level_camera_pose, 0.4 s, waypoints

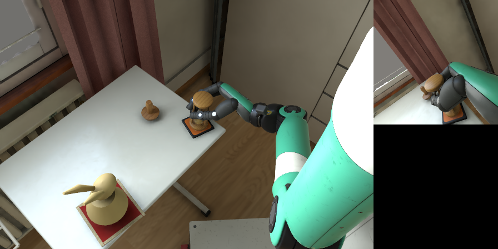R 22 782 579, -90 42 -13, -17 -8 98, 3, tips 22 44 152, 30 69 154, 6 66 153. Camera 1525, 0 83 56, 100 0 0
R505695395410542487483492598003t500500500i500500500m500500500

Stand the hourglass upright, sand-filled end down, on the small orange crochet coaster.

R505695394410542487483492598011t500495500i500505500m500506500
